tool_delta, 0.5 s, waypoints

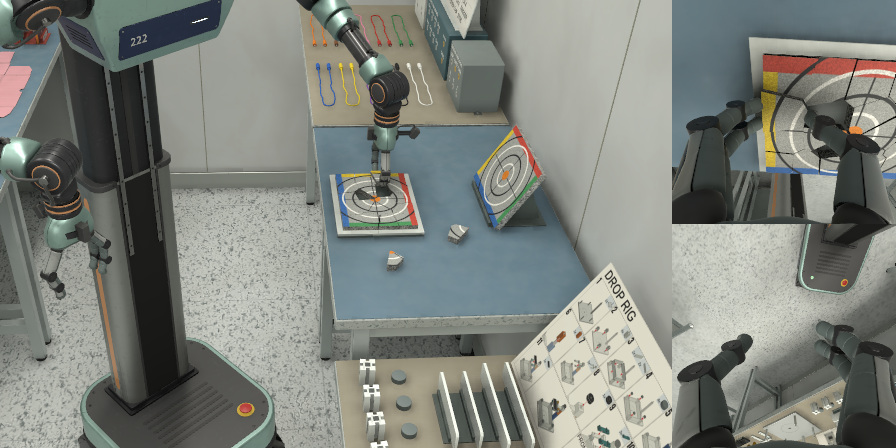R -422 946 1118, 1 100 2, 54 -2 84, 70, tips 0 -44 146, 12 43 147, -12 43 147. L 150 1073 1689, -1 100 2, 8 2 -100, 43, tips 0 30 145, 12 -30 146, -12 -30 146. Base. Camera 1111, 2 59 81, 100 -4 0

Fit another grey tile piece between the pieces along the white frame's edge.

R500500500500500500501t500500500i500500500m500500500 L500501505500500500485t500489497i500509498m500509498 B500500500
